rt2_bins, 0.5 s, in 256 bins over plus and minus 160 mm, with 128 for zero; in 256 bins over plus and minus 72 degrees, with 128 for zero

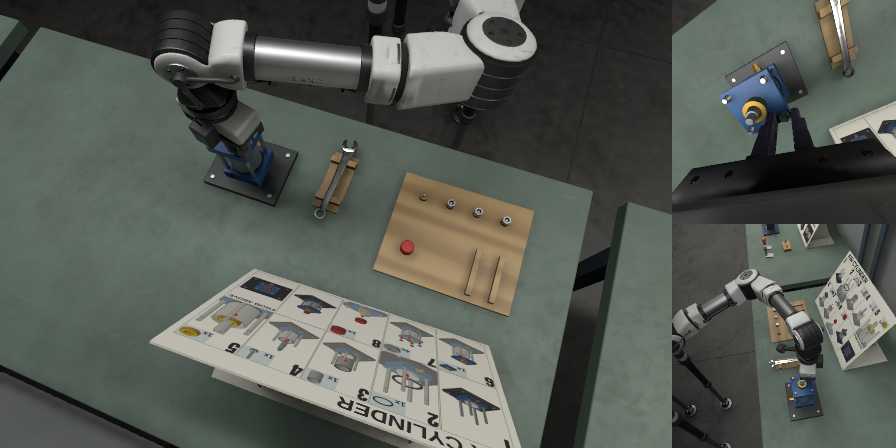R 715 -199 142, 0 0 -100, 24 97 0, 20. Base. Camera 970 97 747, -29 -16 -94, -35 94 -5

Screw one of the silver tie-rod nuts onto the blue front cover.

0 128 128 129 128 128 231 209 128 128 128
